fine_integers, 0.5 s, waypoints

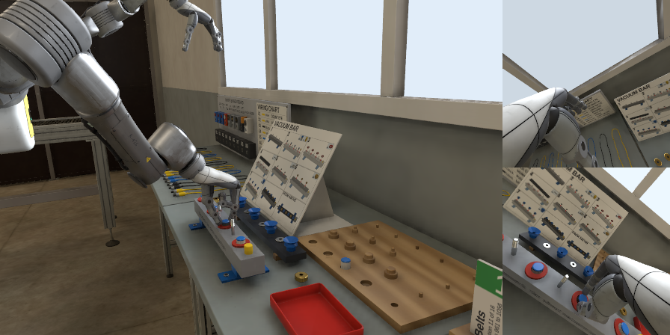R 485 -470 76, 5 -1 -100, 98 -20 6, 5, tips 16 35 134, 17 66 136, 7 48 69, -11 46 61. L 674 -30 506, 0 0 -100, -100 0 0, 104, tips 9 10 133, 25 -112 135, 6 -113 135, -11 -113 131. Camera 85 -1242 415, 51 82 -24, 84 -54 -5
48469,-47042,7592,23963,19641,556,547,1602,3512,13402,1663,6591,13553,697,4767,6857,-1069,4579,6077,67385,-2952,50569,22215,-22213,-43,10370,877,991,13309,2492,-11246,13485,649,-11256,13531,-1138,-11317,13131

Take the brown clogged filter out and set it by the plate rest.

48477,-47125,8622,23964,19637,554,0,1598,4286,13199,1757,5734,13257,698,4863,6740,-1068,4635,6019,67382,-2950,50574,22215,-22213,-43,10370,877,991,13309,2492,-11246,13485,649,-11256,13531,-1138,-11317,13131
